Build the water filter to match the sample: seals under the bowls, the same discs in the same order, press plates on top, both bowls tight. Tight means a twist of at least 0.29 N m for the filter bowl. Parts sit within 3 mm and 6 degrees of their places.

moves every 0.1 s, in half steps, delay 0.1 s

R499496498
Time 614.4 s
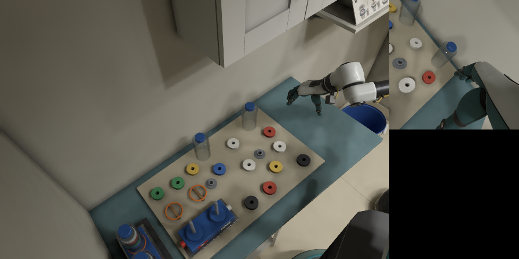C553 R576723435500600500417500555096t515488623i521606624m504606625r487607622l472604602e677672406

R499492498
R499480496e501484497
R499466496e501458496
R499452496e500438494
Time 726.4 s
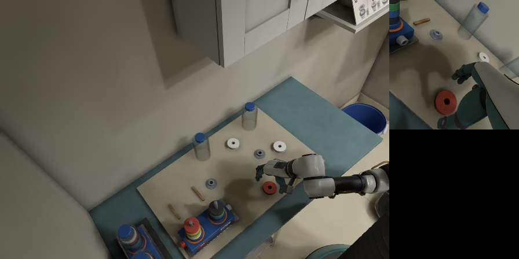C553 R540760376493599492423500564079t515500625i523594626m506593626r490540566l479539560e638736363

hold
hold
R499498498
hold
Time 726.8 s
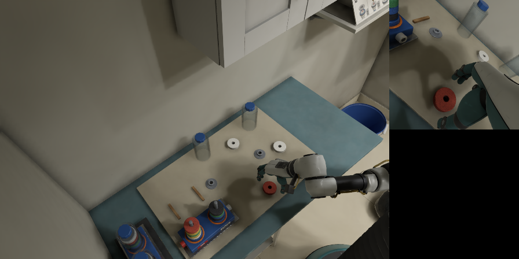C553 R540761376493599492423500564079t515500625i523594626m506593626r490540566l479539560e640736364

R500500500
hold
R499500498
hold
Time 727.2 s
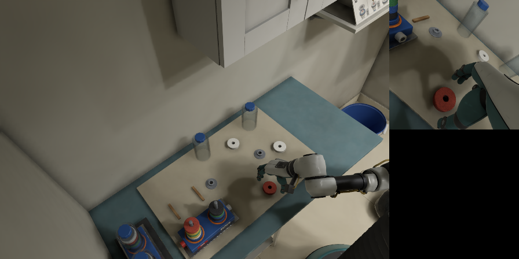C553 R540761376493599492423500564079t515500625i523594626m506593626r490540566l479539560e640736365

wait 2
R498516501t500510500i500489500m500488500
R498532501
R497532499t500509500i500489500m500488500
R499522498t500509500i500489500m500488500
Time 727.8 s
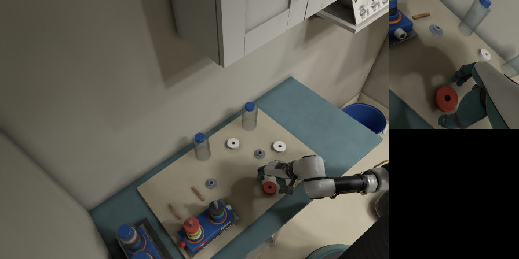C553 R540765377493599492423500564063t515507625i523585626m506584626r490540566l479539560e641736364

R499510498t500509500i500488500m500493500
Rt500509500i500495500m500494500
Rt500498500m500499500
R499494498t500503499i500497499m500496499r500500499l500500499
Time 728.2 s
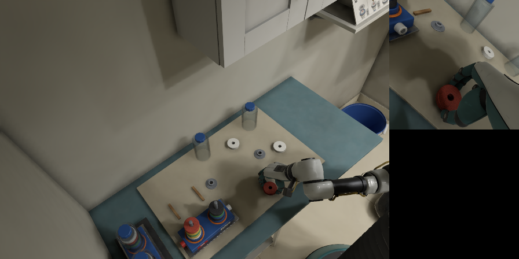C553 R540768377493599492423500564045t515515625i524575626m506575626r490540566l479539560e641736363

R500468500t500508498i500494498m500494498r500500497l500500497
R492436502t501513498i499493499m500494498
R472418503r500500497l501500497
R448420502t501515498i499492499m500492498r500500497l501501497
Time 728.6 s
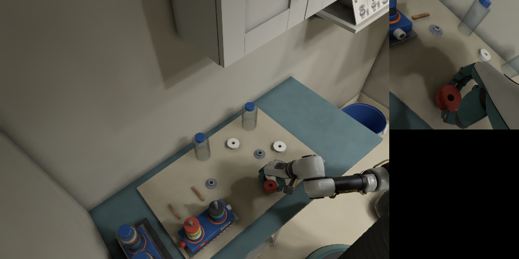C553 R539762377493599492423500564043t515515624i524574625m506573625r490540564l479539557e639735365

R431428495i499491499
R420436486r500500497l500500498
R416442475r500501497l500500498
R418446468
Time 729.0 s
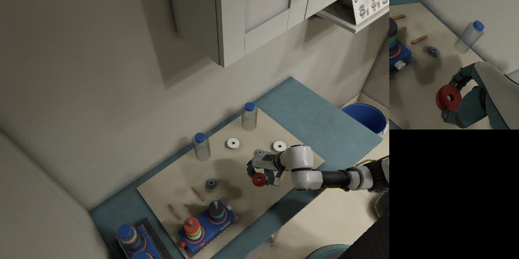C553 R526747377493599492423500564042t515515624i523573626m506572625r490540561l479540554e621734363

R418448462
R421450459m500493499r500501498l500501498
R422450454
R424452449
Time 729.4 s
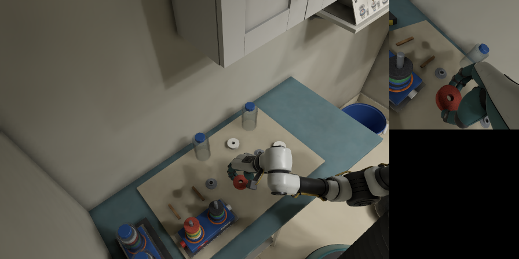C553 R509737369494599492423500564042t515515624i523573626m506572625r490541558l479540553e600728351

R429456443t501511499i500494499m500495499r499501499l500501499
R433460438
R450476437r500501499
R468494441r500501499
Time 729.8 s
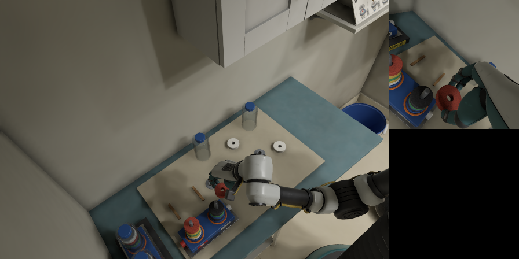C553 R493728358494599492423500564043t515515624i524573626m506572626r490542556l478542551e585718339

R488502464
hold
R502496499
hold
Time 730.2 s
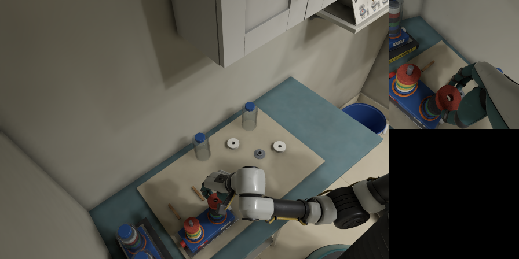C553 R489728350494599492423500564042t515515624i524573626m506572626r490543556l478542551e583715332

hold
hold
hold
R505494496
hold
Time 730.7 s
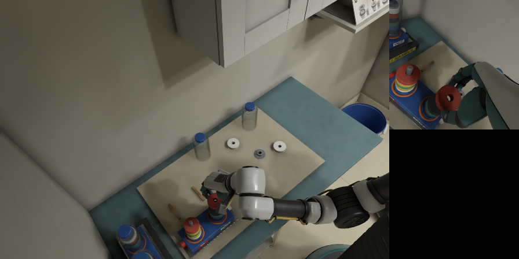C553 R489728350493599492423500564042t515515624i524573626m506572626r490543556l478542551e583715332

hold
hold
R501504502
R499512504
R499518503
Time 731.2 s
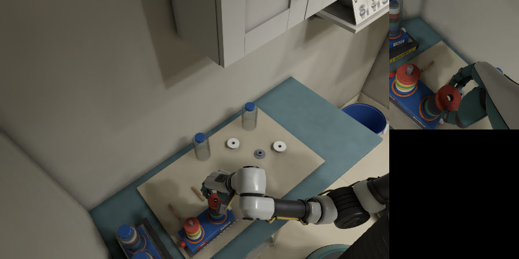C553 R489728350493599492423500564042t515515624i524573626m506572626r490543556l478542551e583715332

R502522499t502511499i499494499
R501526497
R501530497
R502534499
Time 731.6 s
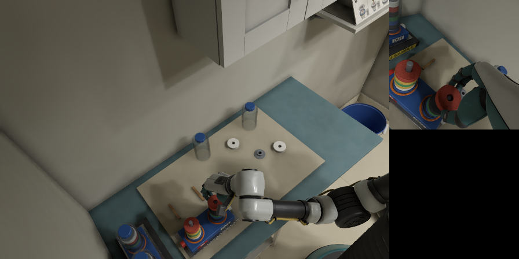C553 R488734350493599492423500564043t516515625i524573626m506571626r490543556l478542551e584717333

R504536499
R503522497
hold
hold
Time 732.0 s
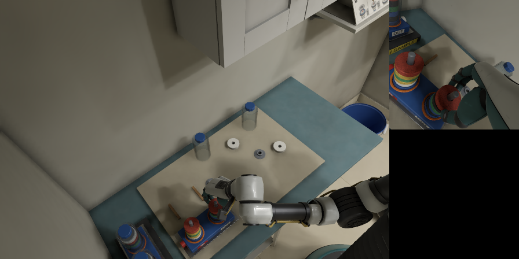C553 R488741351493599492423500564043t516515625i524573626m506571626r490543556l478542551e586719334

hold
Rt500506499i499497499m500498499
Rt500499500i500499500m500499500
Rt500498500i500502500m500502500
R504492501500498500500t500496500i500504500m500504500
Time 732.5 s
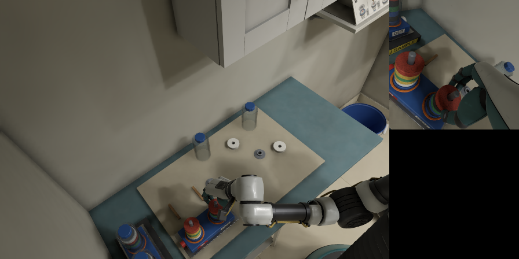C553 R488741350493599492423500564044t516514624i524573626m506572626r490543556l478542551e587719333

R515476508t500491500i500513500m500514500r500499502l500499501
R528464520t500484499i500520499m500522499r500498506l501498505
R541478548t499490500i500515500m500517500r500499504l500499504
R549504572r500499503l501498504
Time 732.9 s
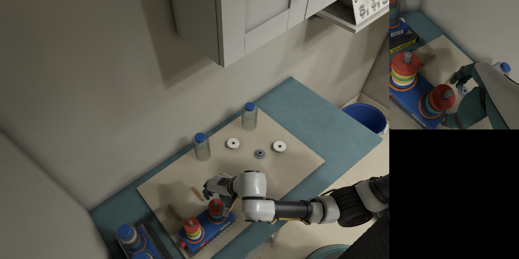C553 R491737353493599492423500563066t516505625i524586626m506585626r490541558l478541552e587720335

R549522585i500501500m500501500r500499505l500499504
R544526589t500501500l501499504
R538526589r500500504
R534528590
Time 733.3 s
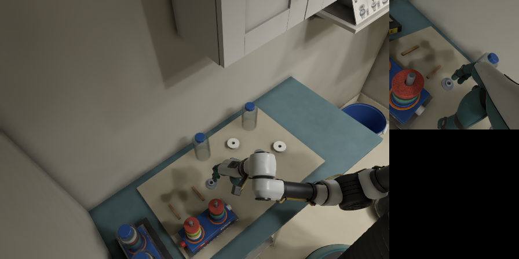C553 R500741370493599492423500563079t515500624i524593626m506593626r490540564l478539558e595726350

R532528591l500500501
R530528591
R526528592
R524530591
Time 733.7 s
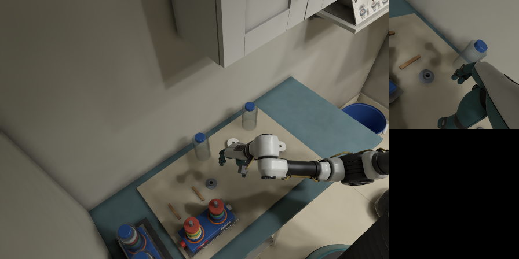C553 R506747390494599492423500563078t515500624i524593625m506593625r490540566l479539559e604726370

R520530594
R517530596
R512528595
R508528594
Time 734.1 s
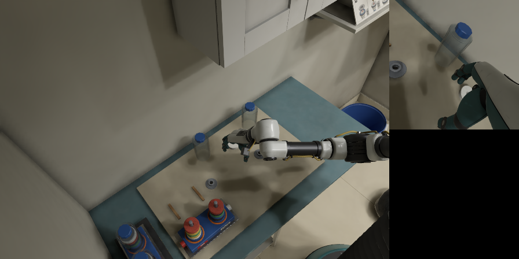C553 R510755410494599492423500563078t515500624i524593625m506593625r490540566l479539560e611721386

R496524585
R489518569
R490508539
R497500511
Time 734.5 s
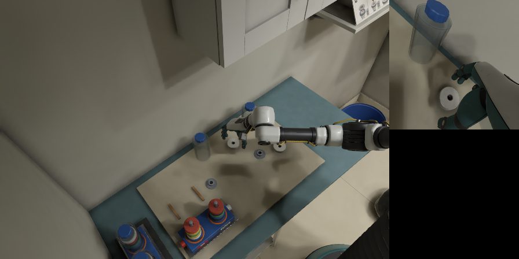C553 R509760428494599491423501563078t515500624i524593625m506593625r490540566l479539560e609715393

hold
hold
R503514497t500512500i500488500m500488500
R503532497
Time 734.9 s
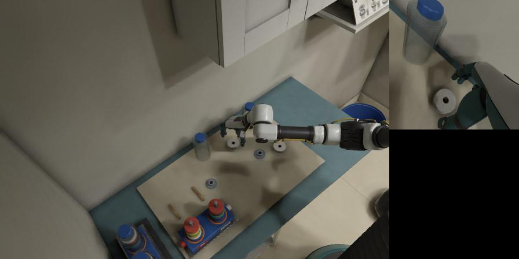C553 R509761430493599492423500563078t515500624i524593625m506593625r490540566l479539560e608715393

R501532497t500511500i500489500m500488500
R501522497t500510500i500488500m500488500
Rt500510500i500490500m500493500
Rt500509500i500494500m500494500
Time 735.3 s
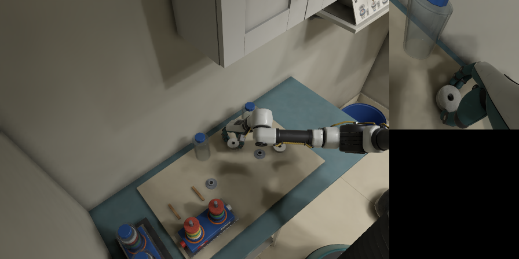C553 R509767430494599492423500563050t515514625i524579626m506578626r490540566l479539560e607716391

R502498499t500501499i500499499m500499499
R502492499t501506499i499496499m500496498r500500499l500501498
R501460497t501512498i499493499m500493498r500500497l501500497
R500426494t501514498l501501497
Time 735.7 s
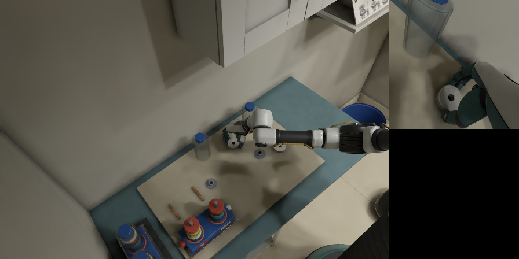C553 R509768430493599492423500563045t515515624i524575625m506575625r490540566l479539559e607716390

R494402481t501515498i499492499m500493499r500500497l501501497
R487402460t501515498m500492499r500500497
R475416437m500492498l500500498
R464434417500500500500r500500497l500500498
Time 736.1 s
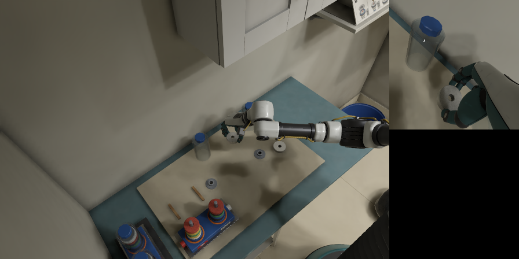C553 R508751427493599492423500564043t515516624i524574625m506574625r490540562l479540555e608714394

R459450406
R457458401m500493498r500501497l500501498
R456464399
R458468398
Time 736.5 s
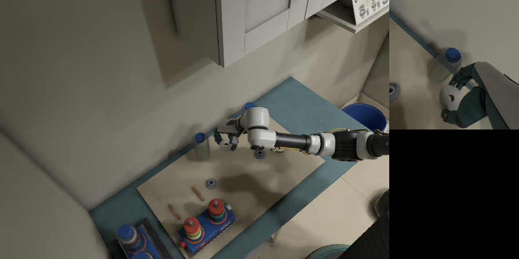C553 R500740408493599492423500564043t515516624i523574625m506574625r490540559l479540553e598717382

R458470398r500501498l500501498
R458472398
R456472397
R457474396r499502499
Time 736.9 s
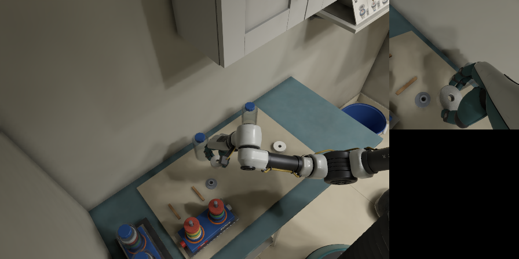C553 R490734387493599492423500564043t515516624i523574625m506574625r490542556l478542551e586717363

R458476398
R458478398
R458478398
R458478398
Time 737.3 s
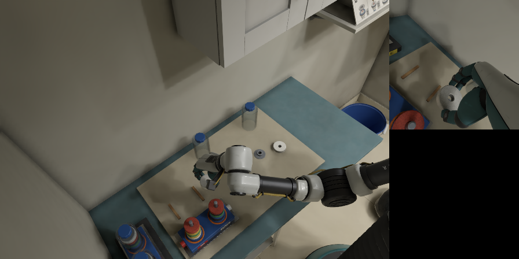C553 R481729365493599492423500564043t515516624i523574625m506574625r490543555l478542550e578711344

R458480398
R459484400
R464498411
R472508429
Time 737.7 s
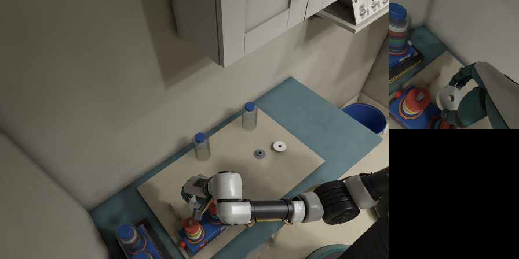C553 R472726344494599492423500564043t515516624i523574625m506574625r490543555l478542550e571701330

R486508458
R495500485
hold
hold
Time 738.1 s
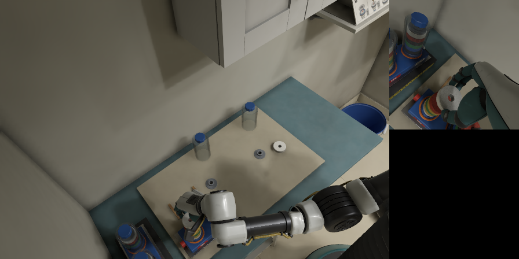C553 R468728334494599492423500564043t515516624i523574625m506574625r490543555l478542550e569696325

R504496499
R501500497
R499506498
R500514500
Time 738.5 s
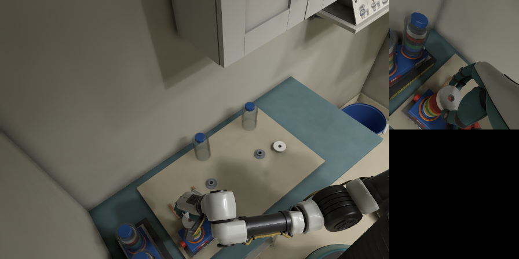C553 R468728334493599492423500564043t515516624i523574625m506574625r490543555l478542550e569696325

R502518499
R502526499
R502532499t500516498i500493499
R504530499
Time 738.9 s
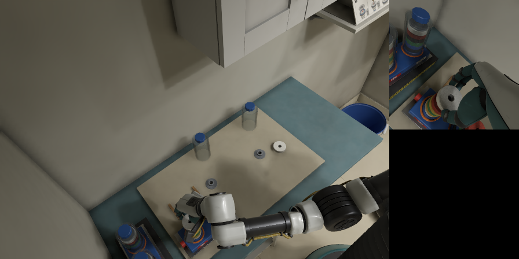C553 R467732334493599492423500564043t515516624i523574625m506574625r490543555l478542550e569697325

hold
hold
hold
hold
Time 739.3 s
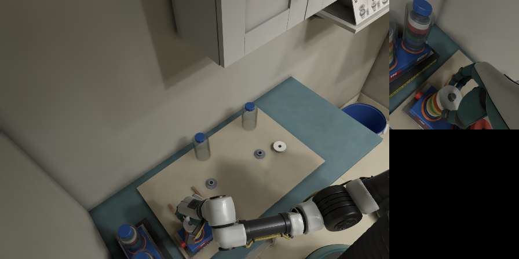C553 R467737334493599492423500564043t515516625i524574626m506574625r490543555l478542550e570698326

Rt500511498i499494499m500494498
R501496497500502500500t500504500i500498500m500498500
Rt500499500i500501500m500501500
R504490499t500497500i500503500m500503500
R509462503500502500500t500496500i500505500m500505500
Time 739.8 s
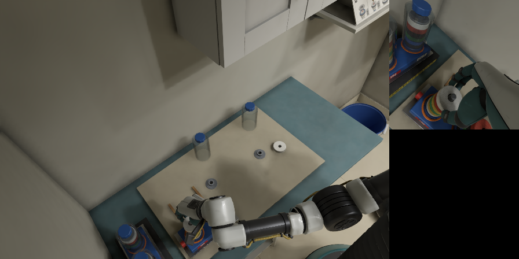C553 R467737334493599492423500564046t515514625i524575626m506575626r490543555l478542550e570698326

R520438515500506500500t500484499i500517499m500518499r500498504l500498504
R544448538500512500500t500486500i500517500m500517500l500499503
R571480563500518500500t500491500i500512500m500512500r500498507l501498506
R583504574500520500500r500500504l501499503
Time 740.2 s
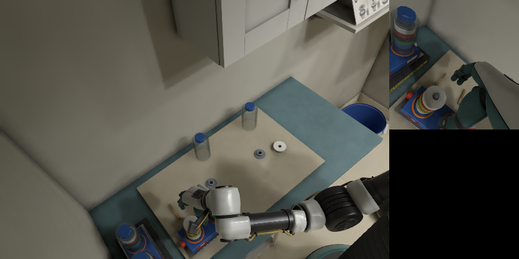C553 R473728340493599492428500569077t515500624i524592625m506592625r490541559l478540554e571701326

R584514578502522499500r500500502l500500502
R584522578501524497500r500500502l500500502
R584524576499524498500
R581524574500526500500r500500502
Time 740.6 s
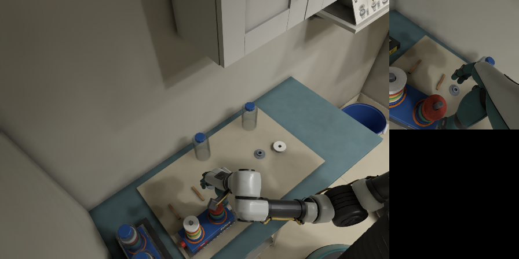C553 R490731357491599494440500580079t515500625i524594626m506594626r490541563l478540557e582715333

R581526574502526499500r500500502l501500502
R584526576501526497500
R581526574499526498500
R581526574500528500500r500499501
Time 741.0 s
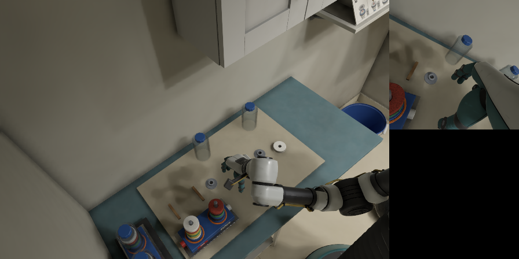C553 R507737373490599495456500590079t515500625i524594626m506594626r490541565l479539559e593724344

R583528574502528499500
R581526572501526497500
R581526572499526498500
R581528574500526500500
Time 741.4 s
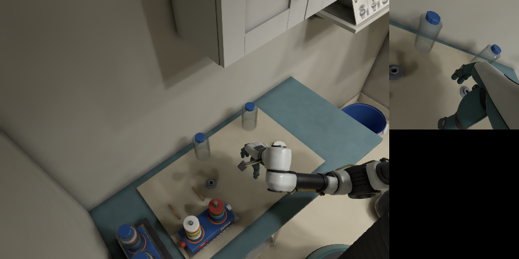C553 R523744390490599497474500597079t515500625i524594626m506594626r490540566l479539560e606730358

R579528573500524500500
R579528573500524500500
R579528573499524498500
R581530572501522497500
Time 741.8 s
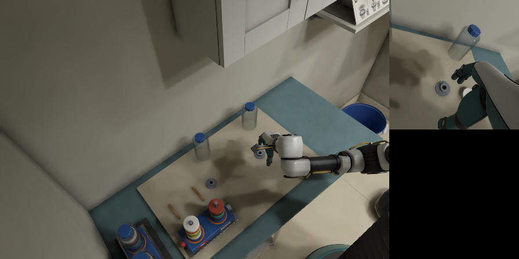C553 R540750406489599499492500600079t515500625i524594626m506594626r490540566l479539560e622729378

R578534571502520499500
R566538558500518500500
R550540544500514500500
R527526525500508500500
